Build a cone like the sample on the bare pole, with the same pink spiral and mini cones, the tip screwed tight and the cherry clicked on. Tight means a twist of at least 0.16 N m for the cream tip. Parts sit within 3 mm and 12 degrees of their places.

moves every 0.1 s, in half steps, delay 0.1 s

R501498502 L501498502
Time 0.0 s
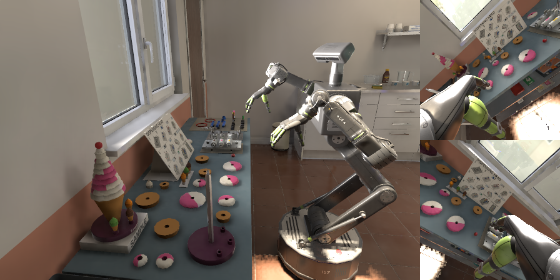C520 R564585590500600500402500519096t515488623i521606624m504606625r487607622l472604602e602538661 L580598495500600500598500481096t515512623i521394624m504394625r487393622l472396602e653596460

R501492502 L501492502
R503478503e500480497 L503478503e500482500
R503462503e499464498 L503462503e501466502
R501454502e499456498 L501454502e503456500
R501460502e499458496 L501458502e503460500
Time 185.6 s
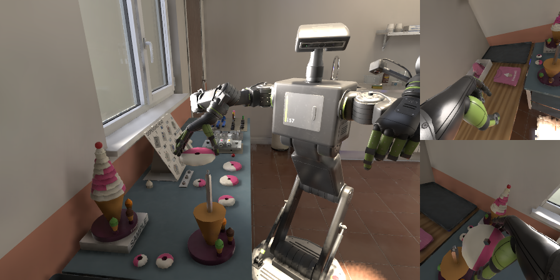C520 R487581438497594466400496499096t515485621i523619618m504610624r487605621l472602604e489556525 L585558369489599513578500563027t515482624i515424625m506457574r490459566l478461560e667558393

R521496462497500503500
R526496453
R526498450497500503500e521492449
R524500457
R517502470
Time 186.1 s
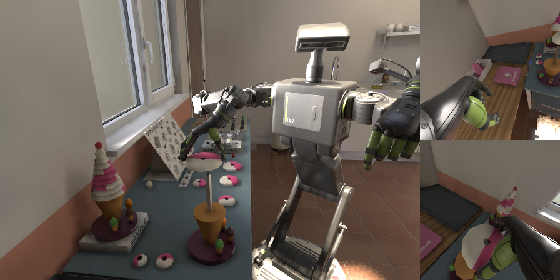C520 R493581425495593464400495499096t515485621i523619618m504610624r487605621l472602604e494555511 L585558369489599513578500563027t515482624i515424625m506457574r490459566l478461560e667558393

R510508484497500500500
R505512496
R501516502
R500520503
R500520503
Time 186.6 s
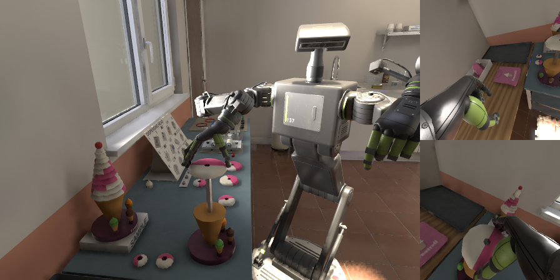C520 R495585421495593463400495499096t515485621i523619618m504610624r487605621l472602604e495557509 L585558369489599513578500563027t515482624i515424625m506457574r490459566l478461560e667558393

R500520503
R501524504
R501530504
R498544504i500503498
R498560504e501526504
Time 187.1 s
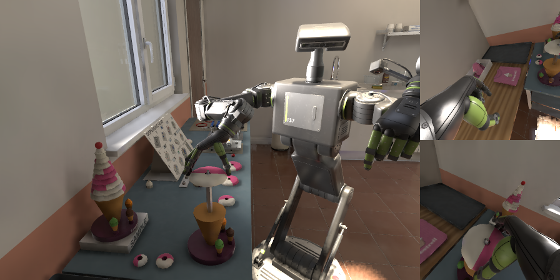C520 R495592421495593463400495499096t515484621i523619618m504610624r487605621l472602604e495561510 L585558369489599513578500563027t515482624i515424625m506457574r490459566l478461560e667558393

R498572504e503530503
R498580504e505540503
R498578504e507542502
R500566503m500494501e507534502
R500550503e507526499
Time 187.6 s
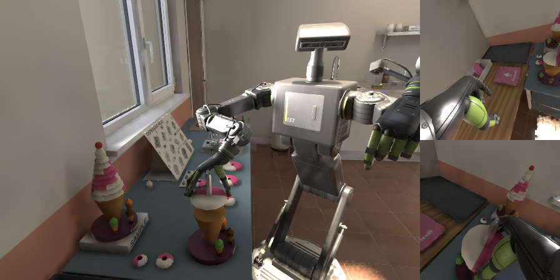C520 R495612421495593463400495499096t515484621i523620618m504609624r488605621l472602604e496570511 L585558369489599513578500563027t515482624i515424625m506457574r490459566l478461560e667558393

R500534503e506518498
R498522504
R498512504
hold
hold
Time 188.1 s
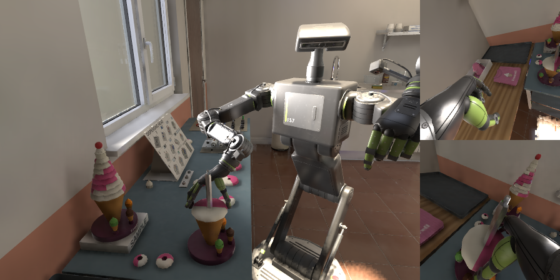C520 R495621421495593463400494499096t515484621i523620618m504609624r487604621l472602604e497575512 L585558369489599513578500563027t515482624i515424625m506457574r490459566l478461560e667558393

hold
R500500503t499505501i500501499m500497500r500499500
R500498503t499500500i500501500m499500500r500501500
Rt500498499i500503498m500502499r500502500l500502498
Rt500495497i500506496m500504498r500504499l500505497
Rt500493495i500509492m500510493r500510495l500511493
Rt499491494i499502497m500508494l500510493
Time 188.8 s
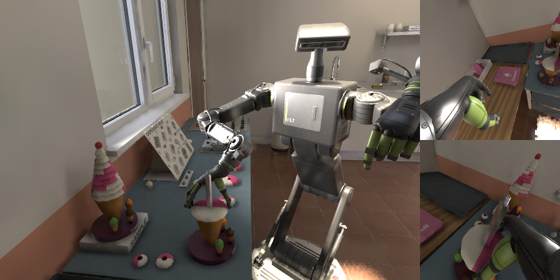C520 R495621421495593463400494499096t516480619i523623615m504613622r487608621l472606601e497575512 L585558369489599513578500563027t515482624i515424625m506457574r490459566l478461560e667558393

Rt498496497i499497501r500508495l500507494
Rt500499499i499494503r500506496l500504496
Ri499495503l500503498
R501496502
hold
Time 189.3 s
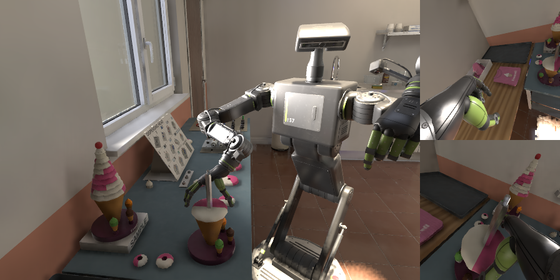C520 R495621421495593463400495499096t515474615i521620616m504620617r487620613l472616593e497575512 L585558369489599513578500563027t515482624i515424625m506457574r490459566l478461560e667558393

Ri500499500
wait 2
Lt500502501i500496500m500499501
Lt500514502i500482499m499498511r500499504l501500501
Lt498532497i502464492m498473534r499493527l501501514
Lt498542489i505456485m498435538r496456548l497479540
Lt500537484i505469487m499421520r492423536l492437538
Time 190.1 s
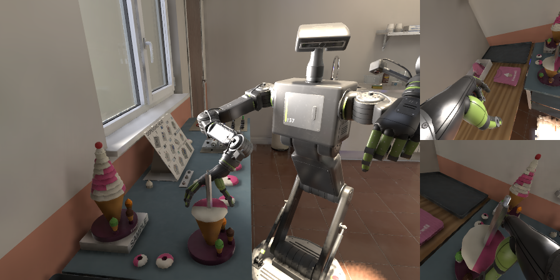C520 R495621421495593463400495499096t515474615i521619616m504620617r487620613l472616593e497575511 L585558369489599513578500563054t514497625i516405624m505452590r492459575l479462564e667558393

Lt501523485i504481489m500444500r498426512l489417507
Ll493438483
Lt501504495m500490495r504485493l498473481
Lr503490494l501492492
R501494504 Ll501497497
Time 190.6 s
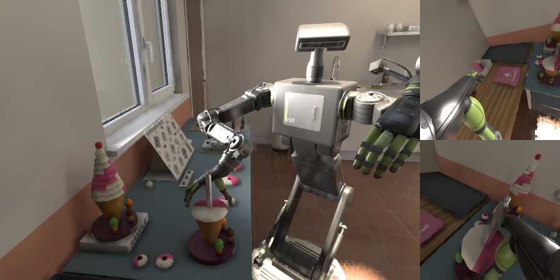C520 R495621421495593463400495499096t515474615i521619616m504620617r487620613l472616593e497575512 L585558369489599513578500563096t515536607i521370607m504373610r486377609l468378586e667558393

R502484509
R500470516
R499454527500498500500
R493436542503492500500
R486424555504484499500e468452555
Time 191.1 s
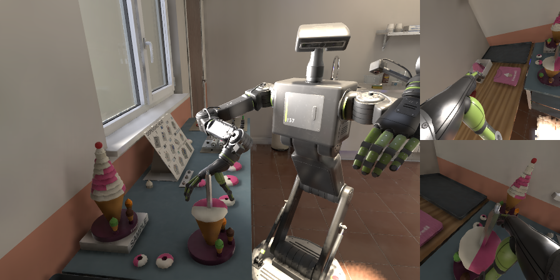C520 R495613425496593463400494498096t515474615i521619616m504620617r487620613l472616593e493571516 L585558369489599513578500563096t515536606i521370607m504369608r488370604l469375583e667558393

R478420567504476499500
R473422574507470499500
R468428581507470499500
R465432583507470499500
R462436583508470501500
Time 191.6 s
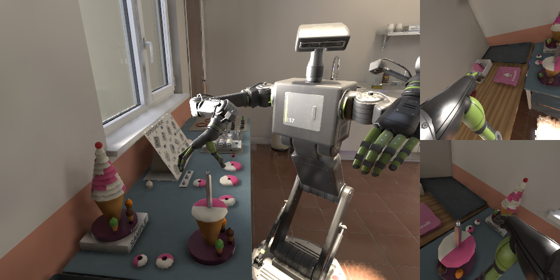C520 R488593445505595469404496474096t515474615i521619616m504620617r487620613l472616593e486559542 L585558369489599513578500563096t515536606i521370607m504369608r488370604l469375583e667558393

R459438585507470502500
R457442587507470502500e507472600
R456444588507470502500
R456444588507470502500
R457444587507470502500
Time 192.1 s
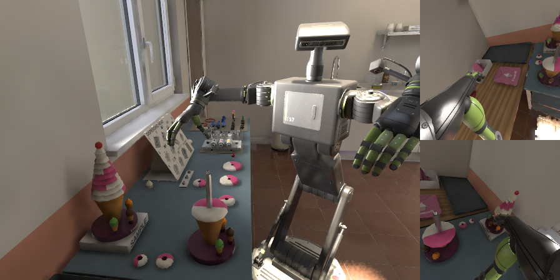C520 R477577468511597478415497447096t515474615i521619616m504620617r487620613l472616593e488553568 L585558369489599513578500563096t515536606i521370607m504369608r488370604l469375583e668557393

R460442584508470504500
R463440582508470504500
R467444573505474503500
R474452560503482503500
R483464545504490502500
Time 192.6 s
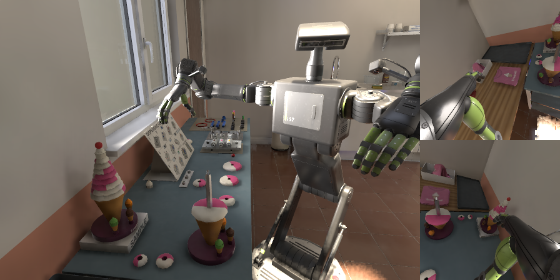C520 R467563488513598486431499428096t515474615i521619616m504620617r487620613l472616593e492550579 L585558369489599513578500563096t515536606i521370607m504369608r488370604l469375583e668557393

R490476529
R497486515
R499494506500500500500
hold
hold
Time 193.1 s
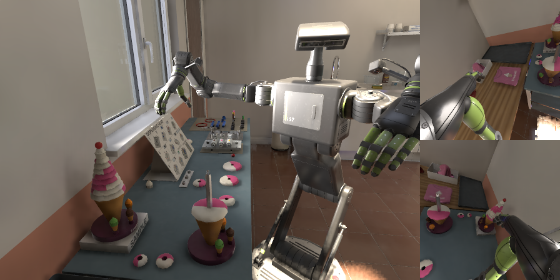C520 R464558495513598489434500425096t515474615i521619616m504620617r487620613l472616593e493549581 L585558369489599513578500563096t515536606i521370607m504369608r488370604l469375583e668557393

hold
hold
hold
R501500502
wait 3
B498498495
B491492482
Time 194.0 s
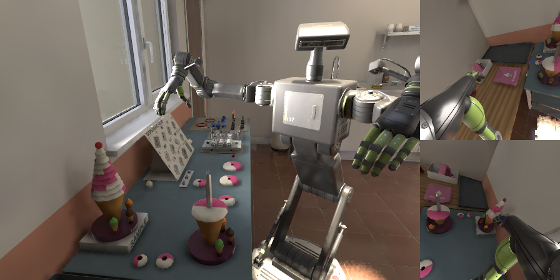C520 R464558495513598489434500425096t515474615i521619616m504620617r487620613l472616593e493549581 L585558369489599513578500563096t515536606i521370607m504369608r488370604l469375583e668557393

B482485465
B474479450
B469475441
B469474440
B472477446
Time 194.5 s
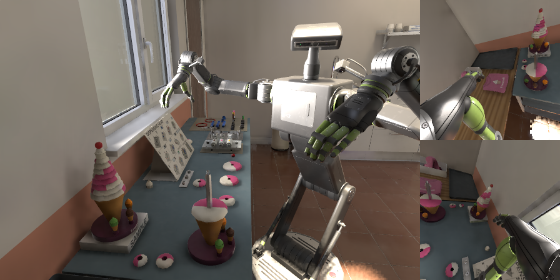C520 R466558537511598486422500437096t515474615i521619616m504620617r487620613l472616593e512549621 L564558392492599515587500549096t515536606i521370607m504369608r488370604l469375583e647557402

B479483458
B488491476
B495495489
B495492484
B489484468
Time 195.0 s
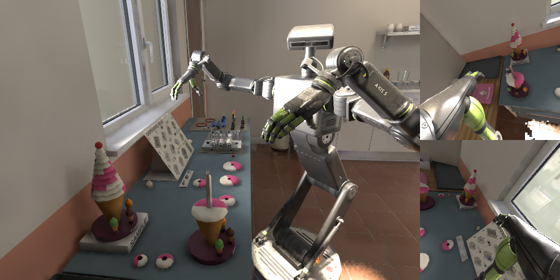C520 R471558562509598485416500446096t515474615i521619616m504620617r487620613l472616593e522549636 L552558408493599515592500539096t515536606i521370607m504369608r488370604l469375583e638557408

B482475452
R506498526 B478469442
B477468439
B479471444
B483477456
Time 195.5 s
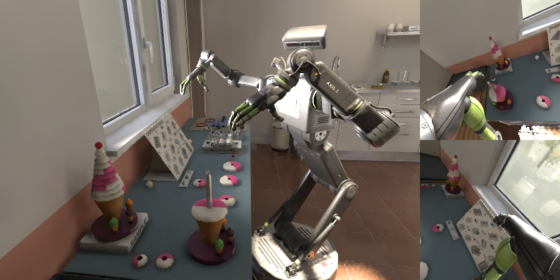C520 R481558611506598483407500464096t515474615i521619616m504620617r487620613l472616593e550549675 L530557443497599516598500520096t515536606i521370607m504369608r488370604l469375583e612557426

B489485472
B496495488
hold
hold
hold
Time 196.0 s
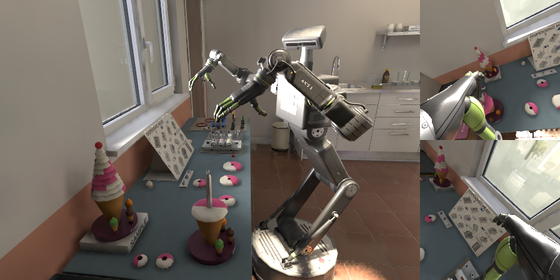C520 R487558624505599484404500471096t515474615i521619616m504620617r487620613l472616593e557549682 L524559453498599517599500513096t515536606i521370607m504369608r488370604l469375583e607557431

hold
hold
hold
hold
hold
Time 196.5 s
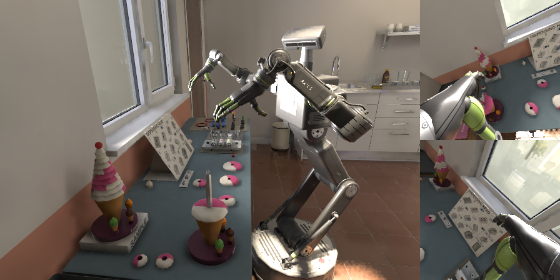C520 R487558625505598483404500471096t515474615i521619616m504620617r487620613l472616593e557549682 L524558454498599517599500513096t515536606i521370607m504369608r488370604l469375583e607557431

R502498499 L502504506t500495505i500508507m500507506r500507506l502505506
L505510516t500488510i500513510m500512510r500511510l503510510
L508520532i500514510m500512510r500511509l502509510
L508532548t500491506i500507504m500506504r500505504l501505505
L508544563t500495503i500502501m500503501r500505503l500503503
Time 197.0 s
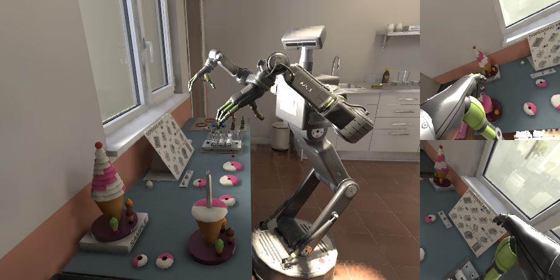C520 R487558625505598483404500471096t515474615i521619616m504620617r487620613l472616593e557549682 L525562459498599517599500513096t515526615i521383618m504381618r488381614l472384593e608559430

L508554576t500502499i500501500l500503503
L506562583t500507496i500501501m500503502
L504564584500500500500t500501499
L503566586t500497502
L502566584500504500500
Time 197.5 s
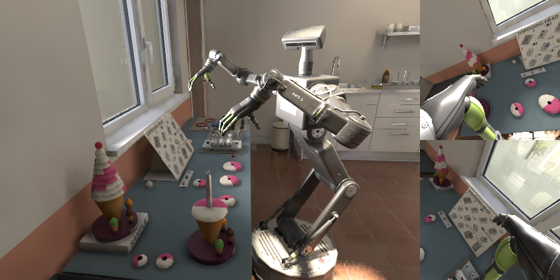C520 R487558625505598483404500471096t515474615i521619616m504620617r487620613l472616593e557549682 L526577478498599517599500513096t515527615i521385618m504384620r488384616l472387596e606563431

L499568581503518500500t500496502i500499500
L498568579504532502500i500502501m500501500
L498570579506542501500t500501499i500501500m500500501
L498568579508548501500t500499500i500501500m500499500
L496568581508550501500i500499500m500499500e474538522
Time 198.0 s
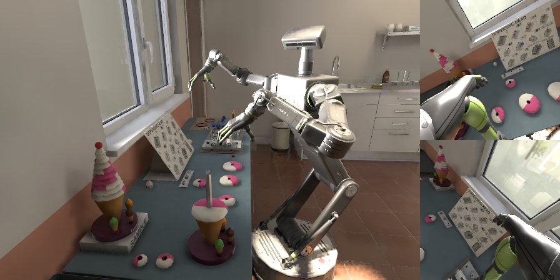C520 R487558625505598483404500471096t515474615i521619616m504620617r487620613l472616593e557549682 L525598503503598520599500486096t515522617i521386619m504385621r488384616l472388596e597576437

L495566582506550501500t500499500
L495564582506552501500
L494562585507550499500
L496562586507550496500
L496562586507550496500
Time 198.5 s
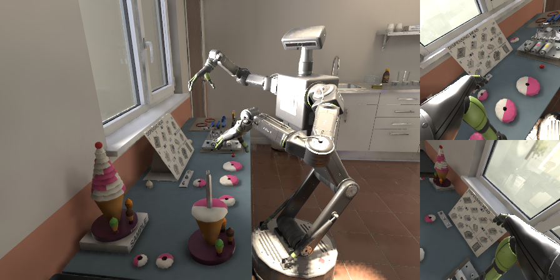C520 R487558625505598483404500471096t515474615i521619616m504620617r487620613l472616593e557549682 L524616527514596522581501442096t515521618i521385619m504384620r488384616l472388596e585588448

L496560586506550498500
L498558587505550496500t501500500
L500558585505548496500
L501558580505544496500
L502552566503534497500t499500500
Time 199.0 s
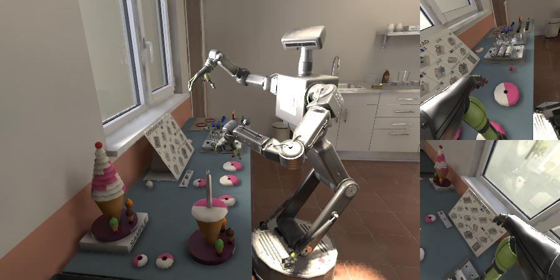C520 R487558625505598483404500471096t515474615i521619616m504620617r487620613l472616593e557549682 L524633551528594517546502411096t516521618i521385619m504384620r488384616l472388596e570597468

L504542546503522500500
L506528526501510502500
L506516513501504502500
L504506505
L503502500
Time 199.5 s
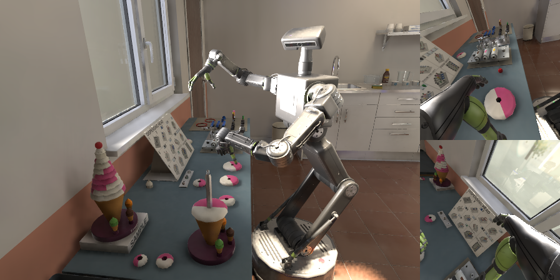C520 R487558625505598483404500471096t515474615i521619616m504620617r487620613l472616593e557549682 L524642561531594514532503405096t515520618i521385619m504384620r488384616l472388596e567600476

L502500499
hold
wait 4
L503496497
hold
hold
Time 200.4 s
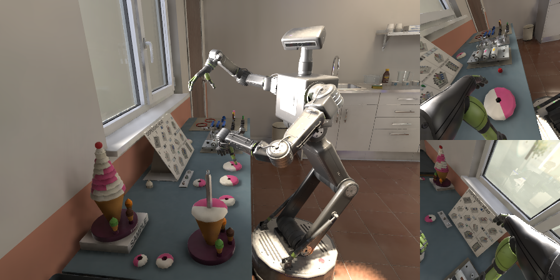C520 R487558625505598483404500471096t515474615i521619616m504620617r487620613l472616593e557549682 L524643561531594514532504405096t515520618i521385619m504384620r488384616l472388596e567600476

hold
L503502503
L504508507
L507516515
L511524522
L510532525
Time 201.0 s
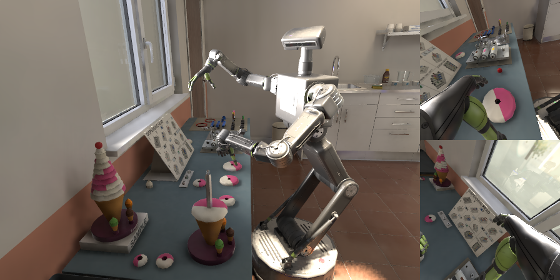C520 R487558625505598483404500471096t515474615i521619616m504620617r487620613l472616593e557549682 L525646563531594514532504405096t515520618i521385619m504384620r488384616l472388596e567601478

L508536522500500500500
L505534512
L503530503500500500500
L502524499
L504520499
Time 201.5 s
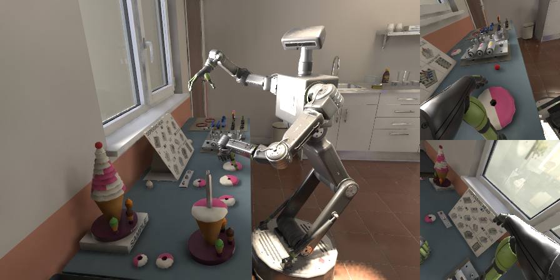C520 R487558625505598483404500471096t515474615i521619616m504620617r487620613l472616593e557549682 L526656567532594514532503405096t515520618i521385619m504384620r488384616l472388596e568606483

L504514499
L502508499
L500504500
L502500499
Lr499500501
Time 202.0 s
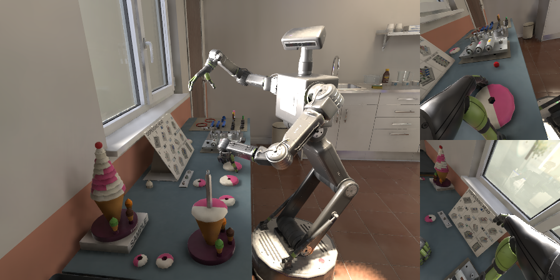C520 R487558625505598483404500471096t515474615i521619616m504620617r487620613l472616593e557549682 L526658567531594514532504405096t515520618i521385619m504384620r488384616l472388596e569607484

hold
Lt500496503i500506503m500506503r499505503l500504503
Lr499506503
Li500505503m500506503r499507504l500505504
L503500497t500496503i500504503m500506503r500506503l500507505
Lt500496502i500504502m500506502r500507503
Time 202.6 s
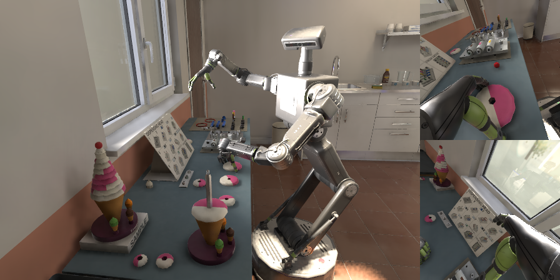C520 R487558625505598483404500471096t515474615i521619616m504620617r487620613l472616593e557549682 L526658568531594515532504405096t515516621i521391623m504389623r488387619l472394601e569607484

Lt500495502i500505502m500506502r500508502l500505503
Lt500493502i500501500m499506501
Lt500499500
Lt501501500i500499500m499505501r499503502l501503502
Lt501499500i500501500m499500500r499506502l500499500
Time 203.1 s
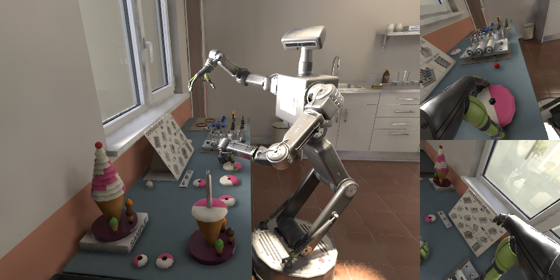C520 R487558625505598483404500471096t515474615i521619616m504620617r487620613l472616593e557549682 L526657568531594515532505405096t515513623i521393623m504393624r488391620l472400604e569607484

Lt500491502i500504501m500501500
Lt500485503i500507502m500503500l500498499
Lt500485503i499507502m500504501
Lt500483504i499512504m500510502r499510501l500501501
Lt500484504
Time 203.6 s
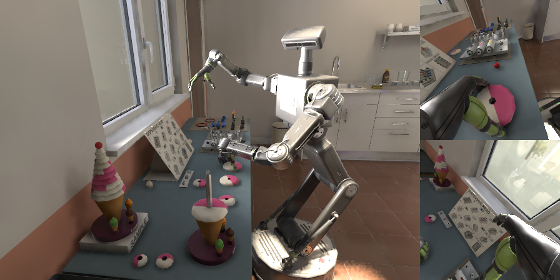C520 R487558625505598483404500471096t515474615i521619616m504620617r487620613l472616593e557549682 L526657568531594515532505405096t515509624i521394624m504393625r488393620l472399604e569607483

Ll500502501
Lr499503501
Li501496499
Li501497499
Li502497499
Lt499485503i503497499
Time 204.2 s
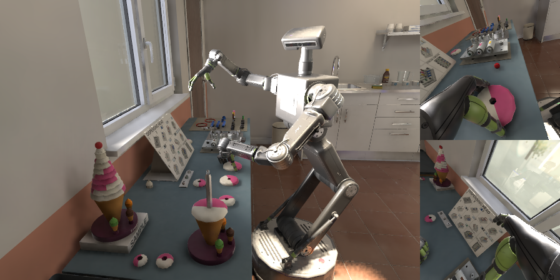C520 R487558625505598483404500471096t515474615i521619616m504620617r487620613l472616593e557549682 L526657568531594515532505405096t516508624i522393624m504393625r488397621l472401605e569607483

Li503497499
Li500497498
Lt498487502i499497498r499502501
hold
hold
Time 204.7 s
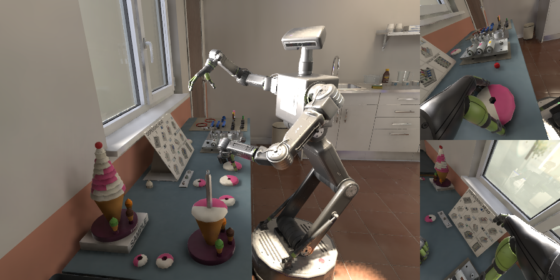C520 R487558625505598483404500471096t515474615i521619616m504620617r487620613l472616593e557549682 L526657568531594515532505405096t516507625i524391623m504392625r489397621l472401605e569607483

hold
L505498496
L502488490
L498468478i499497499e490480482
L495450465
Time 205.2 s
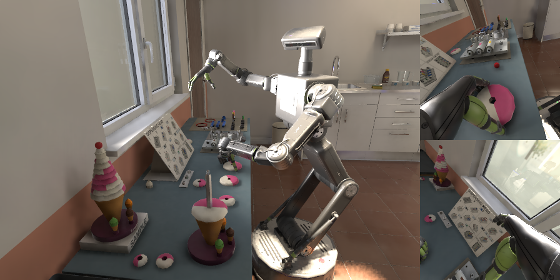C520 R487558625505598483404500471096t515474615i521619616m504620617r487620613l472616593e557549682 L526654565531594514532504405096t516507624i523391623m503392625r488397621l472401605e568605481

L493440447i500497499m501509501r500501500
L490434431500498500500i500497499
L487432420500494500500
L487432418500486500500i500497499
L486434416500474500500
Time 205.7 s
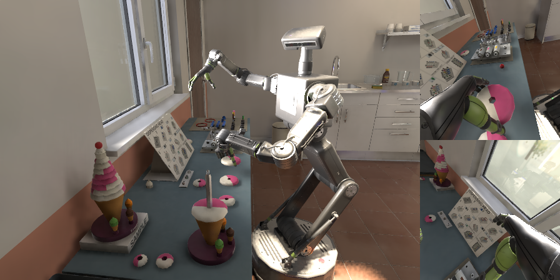C520 R487558625505598483404500471096t515474615i521619616m504620617r487620613l472616593e557549682 L522639549530594515535504407096t516507625i523388622m503391625r487396621l472401605e570599470

L486436413500466500500
L487436412502460499500
L487436412502458499500e542462437
L487438412500458500500
L486438411500458500500
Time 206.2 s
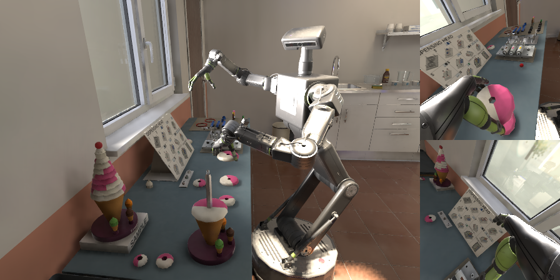C520 R487558625505598483404500471096t515474615i521619616m504620617r487620613l472616593e557549683 L518622525523594525566504425096t515506625i523386621m503391625r487396621l472401605e580590452

L487438412500458500500
L489438411500458500500
L489438411500458500500
L490438412500456500500
L489438414500456500500
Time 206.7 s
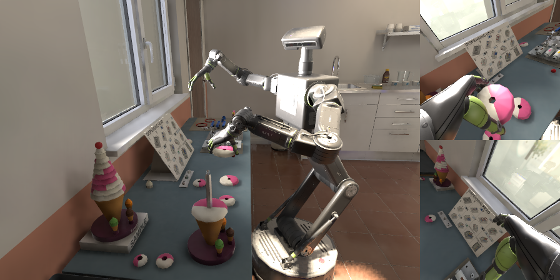C520 R487558625505598483404500471096t515474615i521619616m504620617r487620613l472616593e557549682 L513605501511594532590504457096t516506625i523386621m503391625r487396621l472401605e593580440

L490438412500458500500
L490438412500458500500
L491440410500458500500
L491444410500458500500
L491446410500458500500e515470490
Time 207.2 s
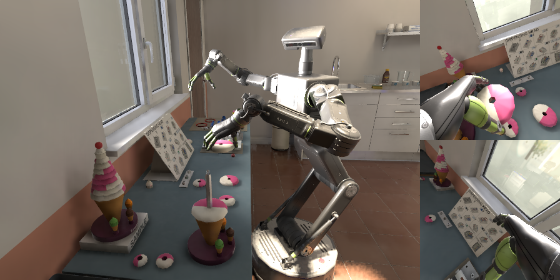C520 R487558625505598483404500471096t515474615i521619616m504620617r487620613l472616593e557549682 L509588474496594534600504501096t515506625i523386621m503391625r487396621l472401605e603569433

L493448410500458500500e514470491
L495452406500456500500
L495460403500456500500
L496466400500458500500
L497474399497458500500
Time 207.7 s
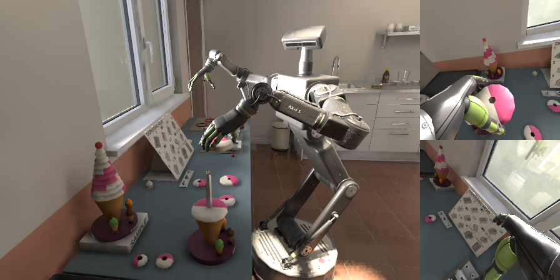C520 R487558625505598483404500471096t515474615i521619616m504620617r487620613l472616593e557549682 L506577450484594531593503538096t515506625i523386621m503391625r487396621l472401605e606563431

L499482398497458500500
L502494398500458500500
L502504398500458500500
L504512401498462501500
L505518408498468501500
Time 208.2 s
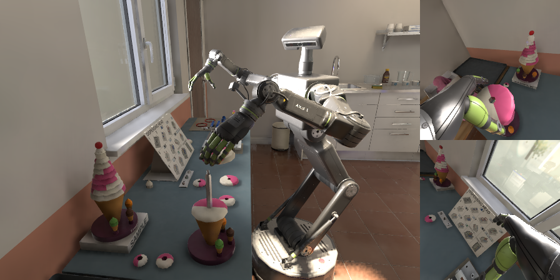C520 R487558624505598483404500471096t515474615i521619616m504620617r487620613l472616593e557549682 L505575421474594522571503571096t515506625i523386621m503391624r487396621l472401605e606562431

L506520422498478501500
L506518441498490501500e497498500
L505510462e497498500
L504504479e497498500
L502502493
